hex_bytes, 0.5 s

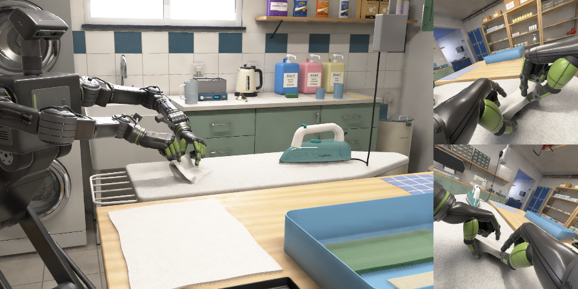R -133 406 1427, 49 85 18, 86 -43 -28, 0, tips 14 38 124, 17 53 125, 6 45 63, -10 43 56, -22 42 51. L -91 432 1461, -3 84 -55, -72 36 59, 38, tips 15 -10 125, 16 -83 125, 6 -44 74, -10 -40 66, -22 -39 60. Camera 462, 0 24 97, 100 -1 0

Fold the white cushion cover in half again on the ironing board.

8078387E188484383CFFF8008008008008008008008008008008008008008008007D578482E8008008009A0800800800800800800800800800800800800800800800
